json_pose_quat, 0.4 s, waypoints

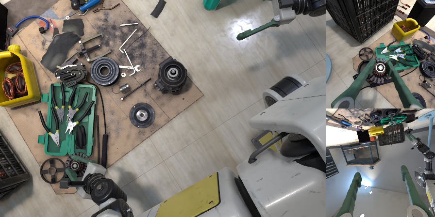R 508 69 370, 38 92 0, -92 38 -1, 124. L 396 756 212, 55 39 -74, 59 -81 1, 32. Camera 321 441 1191, 8 -4 -100, -53 -85 -1
{"right": {"position": [0.508, 0.069, 0.370], "rotation": [0.590, -0.394, 0.586, 0.392], "gripper": 0.124}, "left": {"position": [0.396, 0.756, 0.212], "rotation": [0.109, -0.885, -0.291, -0.347], "gripper": 0.032}}

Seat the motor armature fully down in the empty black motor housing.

{"left": {"position": [0.374, 0.798, 0.146], "rotation": [0.127, -0.872, -0.329, -0.340], "gripper": 0.000}}
